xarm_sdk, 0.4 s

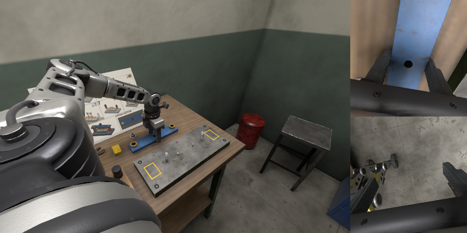R 306 -459 370, 0 0 -100, 0 -100 0, 110. L 351 554 17, -1 0 -100, -1 -100 0, 56. Base. Head 52 36. Camera 96 71 519, 50 64 -58, 79 -62 0
right.set_servo_cartesian([306.0, -459.0, 369.8, 179.9, 0.1, 0.0])
right.set_gripper_position(850)
left.set_servo_cartesian([351.5, 553.7, 17.0, -179.9, 0.4, -0.6])
left.set_gripper_position(431)
base.move(0.0, 0.0, 0.0)
head.move(51.8, 35.6)

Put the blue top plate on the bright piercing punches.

right.set_servo_cartesian([304.8, -460.8, 369.5, 180.0, 0.0, 0.0])
left.set_servo_cartesian([353.1, 552.1, 98.3, -180.1, -0.1, -8.7])
left.set_gripper_position(353)
base.move(-0.2, 0.0, 0.0)
head.move(51.7, 35.6)
